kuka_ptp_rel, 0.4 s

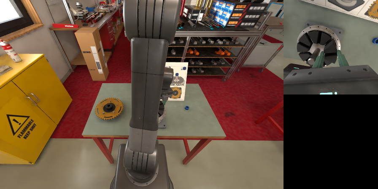R joints 10 23 112 0 45 -28, 387 -122 130, 0 0 -100, 31 -95 0, 39. Torso joints 449. Base. Head 0 45. Camera -88 0 693, 71 0 -71, 0 -100 0

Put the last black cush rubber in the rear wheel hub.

PTP_REL {A1 0.04, A2 0.95, A3 0.24, A4 0.02, A5 -1.16, A6 0.44}
GRIP(29.8)
